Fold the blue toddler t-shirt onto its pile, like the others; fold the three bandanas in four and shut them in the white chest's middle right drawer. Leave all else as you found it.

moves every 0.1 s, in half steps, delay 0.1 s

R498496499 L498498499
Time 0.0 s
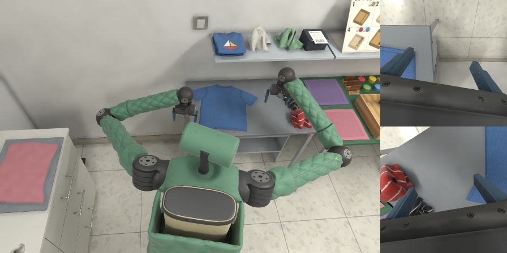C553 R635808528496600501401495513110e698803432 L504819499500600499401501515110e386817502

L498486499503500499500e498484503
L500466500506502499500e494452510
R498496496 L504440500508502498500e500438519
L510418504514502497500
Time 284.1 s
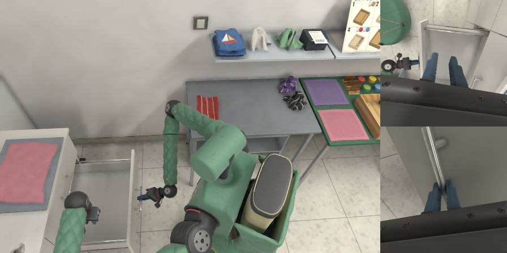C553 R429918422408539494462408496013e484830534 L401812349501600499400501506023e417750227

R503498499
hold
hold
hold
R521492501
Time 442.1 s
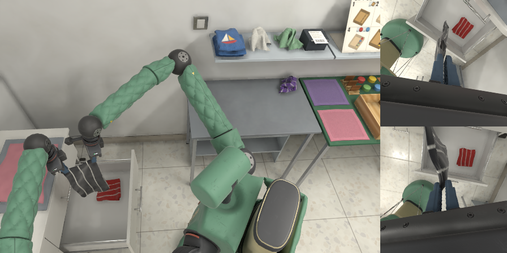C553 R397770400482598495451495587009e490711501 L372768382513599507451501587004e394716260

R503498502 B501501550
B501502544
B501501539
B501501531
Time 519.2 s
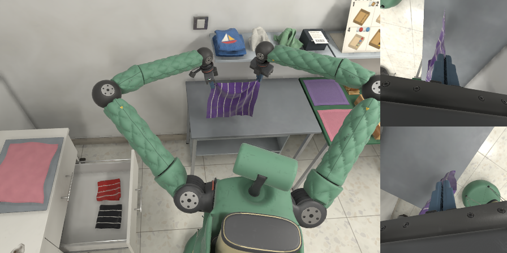C553 R598760527515598510572496430002e682683431 L534768516527596502493500600002e418710446

R496508507498536503500 L489492507499500509500e511512523
R495508509499536502500 L489494507499500509500
R492508509499536502500 L491492506501500510500
R493510507499536502500e477516530 L493490507501500510500
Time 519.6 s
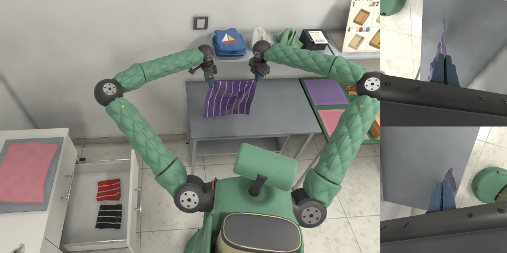C553 R597762529516599504550496414002e676681433 L532767518520598501493501600002e419710448

R493510507499536502500e486528538 L493490507499500509500
R494510510499536502500e484524537 L493494507498500511500
R493510507499536502500 L495494509499500509500
R494506506499530502500 L494494506500502507500
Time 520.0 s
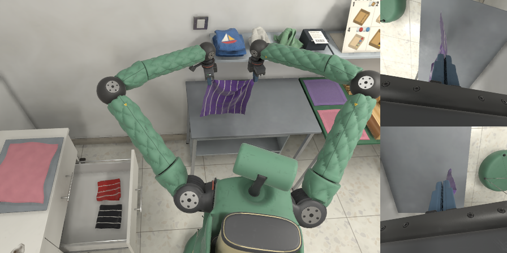C553 R596765531515599499525495403002e673684437 L530765520513599500493501600002e422708449

R495502504499520502500 L496496502501502506500
R497500501502510501500 L500496500500500504500
hold
hold
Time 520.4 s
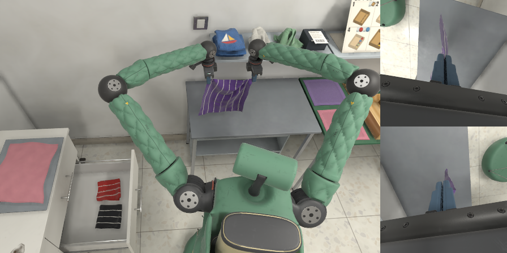C553 R594766532514599497512495401002e670683439 L529765521510600500493501600002e424706449

hold
hold
hold
hold
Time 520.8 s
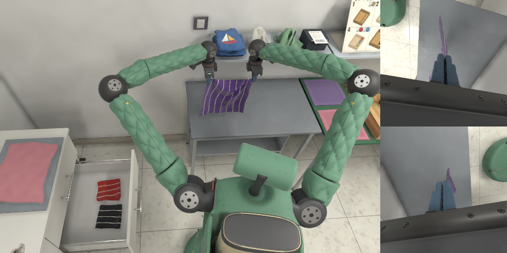C553 R594766532514599497512495401002e670683439 L529765521510600500493501600002e424706449

hold
hold
hold
hold
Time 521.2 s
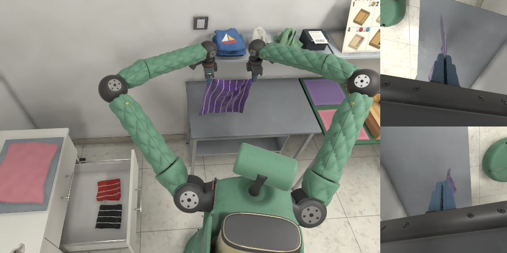C553 R594766532514599497512495401002e670683439 L529765521510600500493501600002e424706449

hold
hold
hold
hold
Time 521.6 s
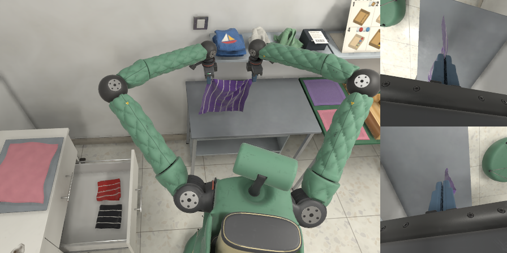C553 R594766532514599497512495401002e670683439 L529765521510600500493501600002e424706449

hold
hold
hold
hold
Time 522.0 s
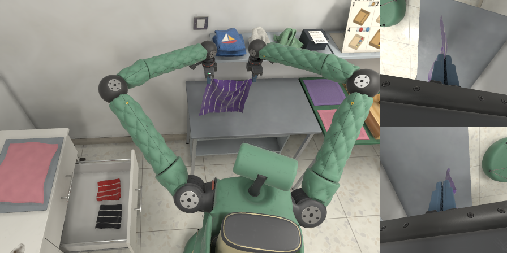C553 R594766532514599497512495401002e670683439 L529765521510600500493501600002e424706449

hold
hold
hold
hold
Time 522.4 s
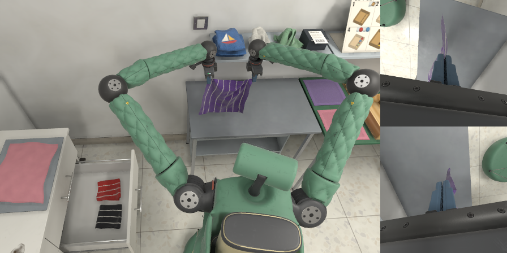C553 R594766532514599497512495401002e670683439 L529765521510600500493501600002e424706449

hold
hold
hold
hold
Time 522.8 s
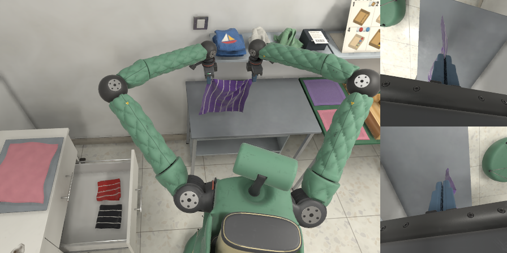C553 R594766532514599497512495401002e670683439 L529765521510600500493501600002e424706449

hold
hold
R503500499503502499500 L500500500503500502500
R504504505506502499500 L500504504507500504500
R505508508510502499500e501514514 L498508508512500507500
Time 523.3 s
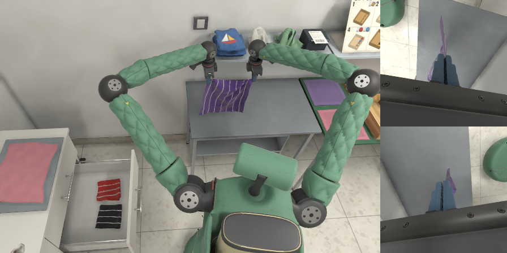C553 R595767533514599498511497401002e670683438 L529766522509600501493499600002e424706449

R505512510514502499500e507520516 L495510511514498508500
R508514514517502499500e508520517 L496510514515498509500
R506512513515502498500e505520519 L495510516515498509500e508508517
R506512513515502498500e499514516 L494510513515498509500e505518522
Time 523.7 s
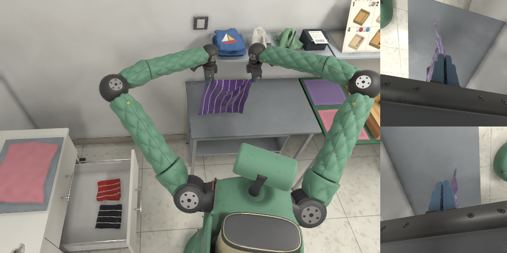C553 R596770536515598508510507401002e672684439 L528769525502599512493489599002e426705449

R505514515515502498500 L494512513515498509500e506518520
R503512514517502499500 L496512514515500509500e511506516
R504512512517502499500 L497510512515500509500e515498514
R509510512515502498500 L497508512514498511500e518496513
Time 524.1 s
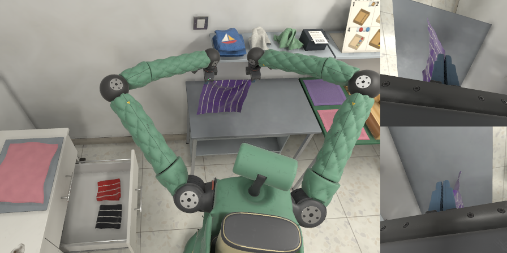C553 R596773539517597520509518402002e672684439 L527773528496597522493478597002e425707451

R507510511515502498500 L497508512514498511500
R505510510513502498500 L497508512514498508500e511506516
R503506507510502499500 L498506508510498506500e505516519
R502502504 L499502502505500503500
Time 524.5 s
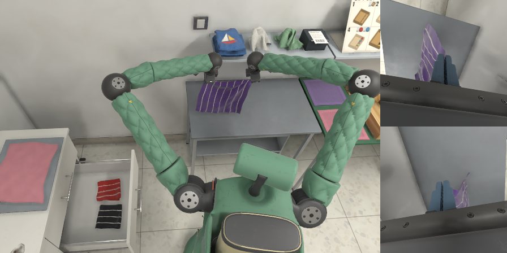C553 R597776542519594528508527404002e671683438 L526775531489594532493468594002e427705451

R501498498503500499500
hold
hold
hold
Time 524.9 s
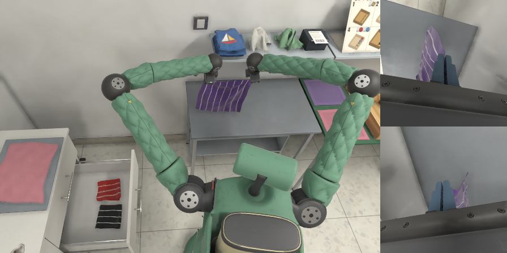C553 R597776543520593530508529405002e670682437 L526776532488594533494466594002e427707452

hold
R503498499 L503498499
R502498501 L503498499
hold
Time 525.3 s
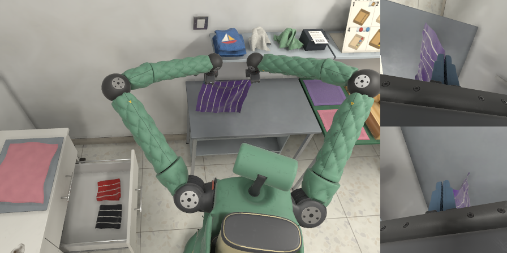C553 R597776543520593530508529405002e670683437 L526776532488594533494467594002e427707452

hold
R502496497
hold
hold
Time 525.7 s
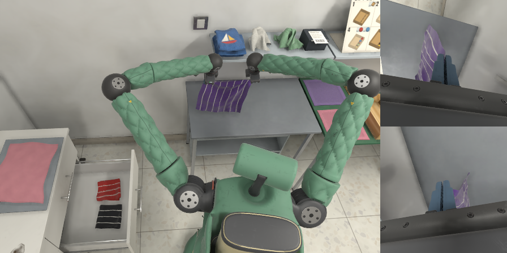C553 R597776543520593530508529405002e670683438 L526776532488594533494467594002e427707452

hold
hold
hold
hold
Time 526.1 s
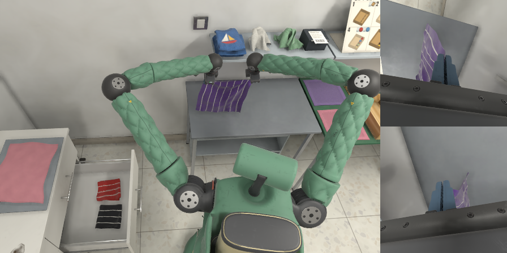C553 R597776543520593530508529405002e670683438 L526776532488594533494467594002e427707452

hold
hold
hold
hold
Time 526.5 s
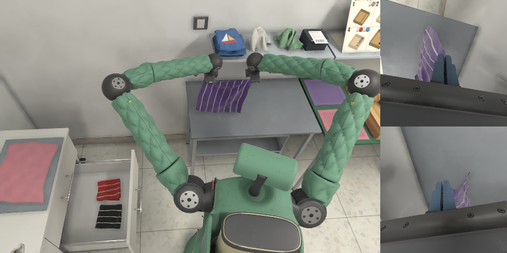C553 R597776543520593530508529405002e670683438 L526776532488594533494467594002e427707452

hold
L501504498
R502496497 L502514497
R501500494498500499500 L504524493
R502508489 L505530489497500501500
R503522483496500500500 L504532482496500500500
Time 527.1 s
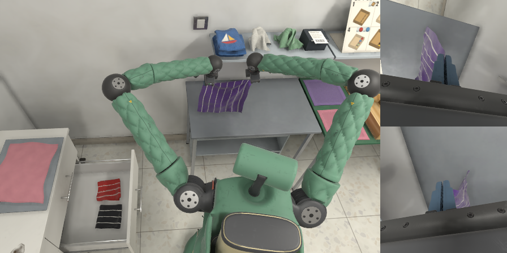C553 R597776543520593530508529405002e670683438 L526779531488594533494467594002e427708453

R505530477496500500500 L503528476494500499500e504510512
R503532472494500499500 L502526471493500500500
R503524469493500500500 L501520468493500500500
R504524467491500499500 L502520466491500499500
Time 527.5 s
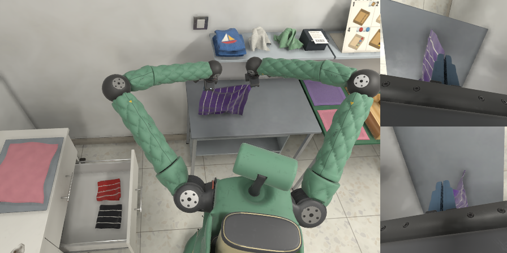C553 R598782538521594526508525404002e671684439 L526786527488595528494471595002e426710454

R504522467491500499500 L502520466491500499500
R502522466491500499500 L502520466493500500500
R501522463491500499500 L503520464491500499500
R503522464491500499500 L503520464491500499500e502508508
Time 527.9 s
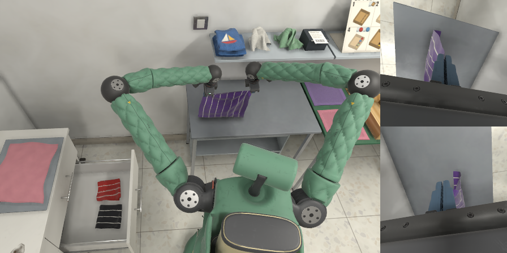C553 R598788532521596520508519402002e672685439 L526791520488597523494476597002e425712454

R502522466493502500500 L502520466491500499500
R503522469493502500500 L504522467493500500500
R503522469491500499500 L503524469493500500500
R503524469491500499500 L503524469491500499500
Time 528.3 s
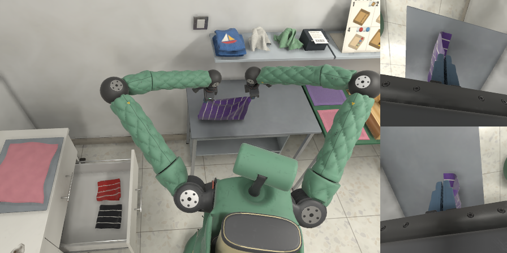C553 R598793525521597515508513401002e673686439 L527796513489598517493483598002e424713454

R503524469493500500500 L503524469491500499500
R503524469493500500500 L503524469493500500500e494530517
R503524469491500499500 L503522469493500500500e487544520
R502524471491500499500 L502522471492500498500e492536516
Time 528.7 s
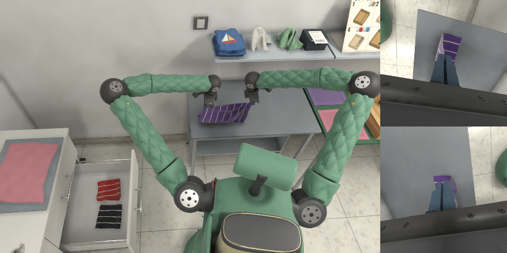C553 R598799518522597509508507401002e674687441 L527802507489599511493488599002e422717456

R503524469493500500500 L500524469494500499500e497524512
R503524469494500501500 L503522469493500500500
R503524469496500500500 L504522470493500500500
R502524471494500499500 L504524470496500500500
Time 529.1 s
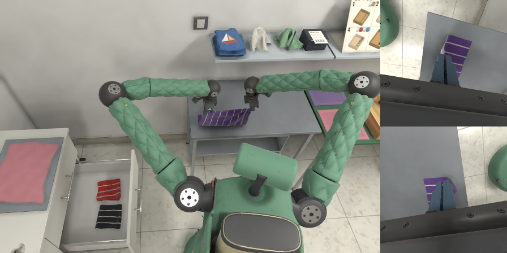C553 R598805512522598503508502400002e675689442 L527807501490599505493494600002e420722457

R502526471494500499500 L503526469496500500500
R502524471496500500500e493512515 L502522471493500500500
R503524469494500501500e493512515 L503522472493500500500
R503518476496500500500e498514515 L502516478496500500500
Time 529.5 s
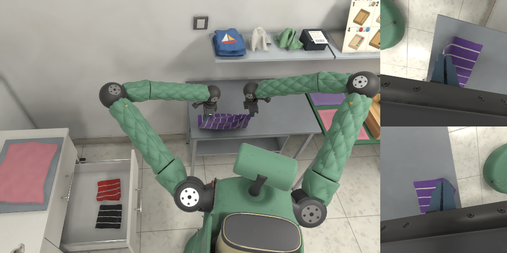C553 R598811506523597500508498400002e675690443 L527813495490599501493498600002e419725458

R503512483496500500500e498516515 L502512482
R502506489e499514513 L502506489498500499500
hold
hold
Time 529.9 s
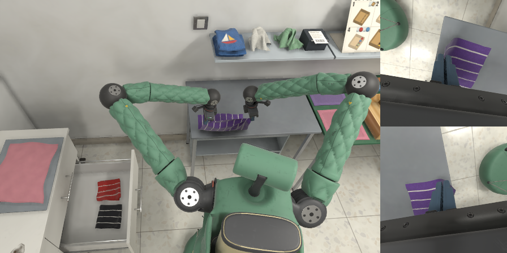C553 R598815502523597497508495400002e675691444 L527816491490600499493500600002e419726459

hold
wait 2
R500498504498500499500 L500498504496500500500
R498500511492500498500 L498500511491500499500
R494504517488500497500 L495502520487500499500
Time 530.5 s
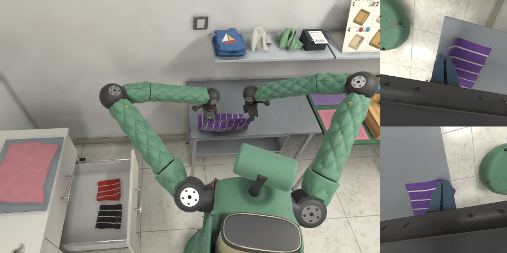C553 R598815503523597495508493401002e674691445 L527816492491600496493503600002e419727459

R494506522483500497500 L493504526484500499500e515512521
R494506525482500496500 L493504526481500500500
R495508523483500497500 L497506524481500500500
R495510523484500495500 L495508523484500499500
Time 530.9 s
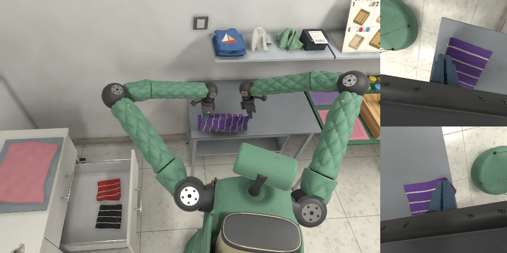C553 R597817509526595483508480402002e671696451 L526817498491598483493516598002e420729462

R495510523484498495500 L495508523485500498500
R496512521486498496500e486556545 L496512521487500499500
R499514521489500495500e499570547 L497514520487500499500
R499518521487500494500e491564546 L499516521487500499500
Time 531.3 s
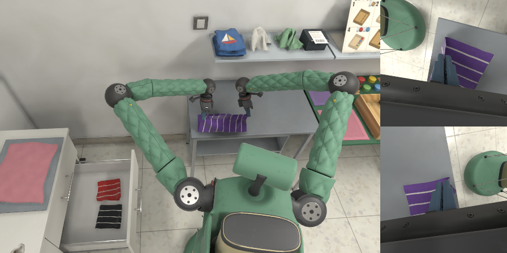C553 R595820514529592472507469405002e667704458 L524819504492596472494527596002e423733466

R499520521487498494500 L497518520487500499500
R496520521487498494500 L496518518486500501500
R495520520487498494500 L496520518487500499500
R497520520486498496500 L498518518487500499500e525520527
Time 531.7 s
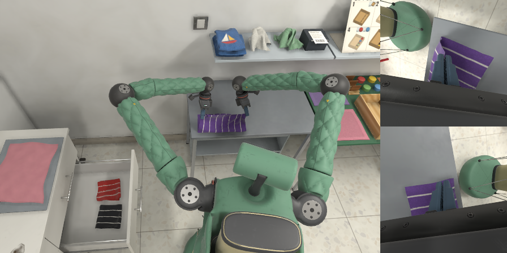C553 R595825519533587464507459409002e664713466 L524823509493592462494538592002e425737470

R501520522489498495500 L498518518487500499500
R501520522489500495500 L500516519488500500500
R499518521489498495500 L499518521488500500500
R497520520489498495500 L497518520488500500500
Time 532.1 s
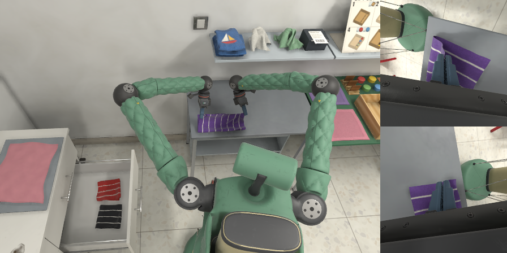C553 R594830524536582455506450413002e658720471 L523828514493588453494547588002e429740474

R499518521489498495500 L497516520488500500500
R500520519489498495500 L500516519489500498500
R500520519490498496500 L500516519489500498500
R500520519490498496500 L500518519488500500500e532528529
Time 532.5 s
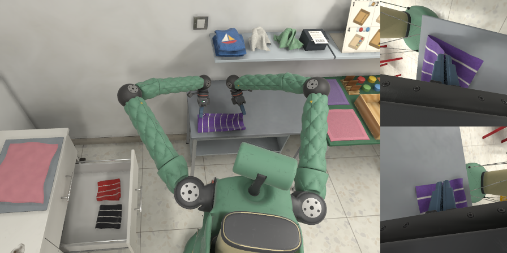C553 R594834529540576449506443418002e652727476 L522832519494584446495554584002e432745478

R499520521489498495500 L500516519488500500500e534524528
R500522519490498496500 L500518519491500499500
R502520520492498498500 L498518518493500500500
R500520519493498496500 L498516518493500500500
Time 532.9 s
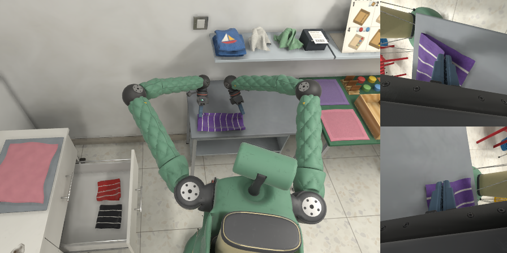C553 R593840533542571444505436423002e647735480 L522836524495579439495561579002e437749482

R500520519493498496500 L500516519493500500500
R499516516 L499512516496500500500
R501510510498498499500 L501508510497500501500
R501504503498498499500 L501504503
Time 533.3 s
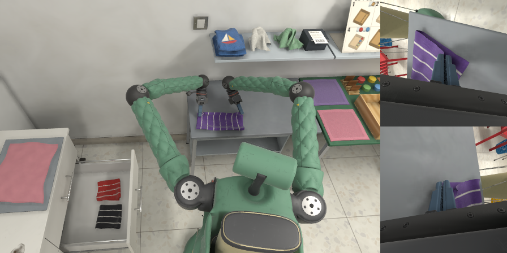C553 R593844538544568441505433426002e642742483 L522840529495576435495565576002e440753485

L502498501500500500500
L501496498
hold
L501496498
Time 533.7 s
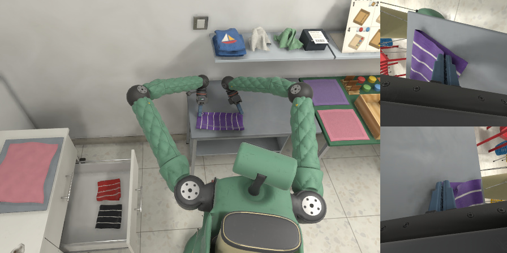C553 R593845538545567441505432427002e641743483 L522840529495576435495565576002e441754485

R503496499 L501490498
L501486498e514502508
R504494498 L501482503e517502510
L500480504e515504509
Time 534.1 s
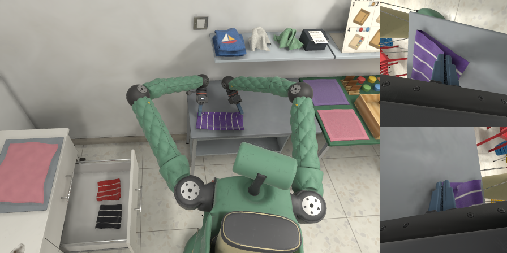C553 R593844538545567441505432427002e641743483 L522839529495576435495565576002e441753485

R504496498499500502500 L500486504498500499500e514508508
R502498497497500501500 L500492507
R502498497496500500500 L501500510496500500500
R502500497496500500500 L501504510496500500500
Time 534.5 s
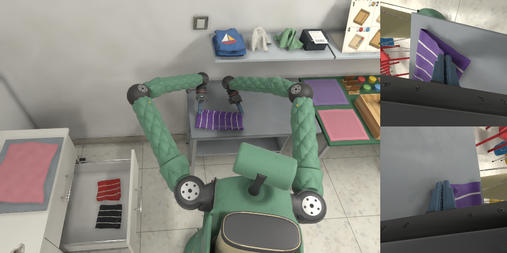C553 R594844538545566440505431427002e641743483 L521837531495575434495566575002e442752485

R502500497496500500500 L500508507496500500500
R502498497496500500500 L501506506496500500500
R502496497 L500506504
R502496497497500501500 L499504502
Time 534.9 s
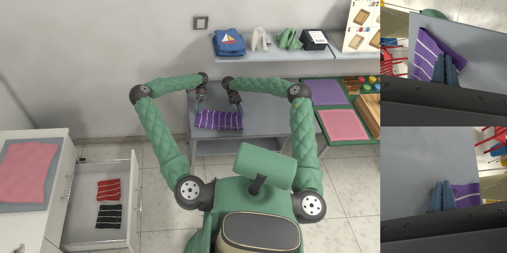C553 R594845538545564438505429430002e641745484 L521839533496573431496568573002e444755487

L501502498499500502500
hold
hold
hold
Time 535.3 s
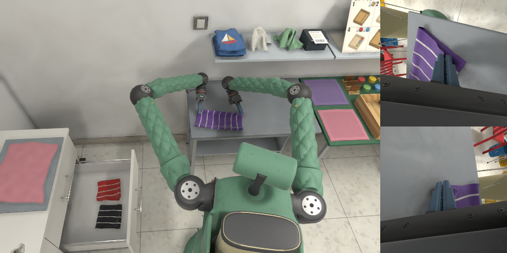C553 R594845538545564437505428431002e641745484 L521840534495572431495569572002e445755487

hold
R503496495500500500507 L502494497500500500514
R502494492500500500513 L501492494500500500513
R502492492 L501492494
R501492494 L501492494
hold
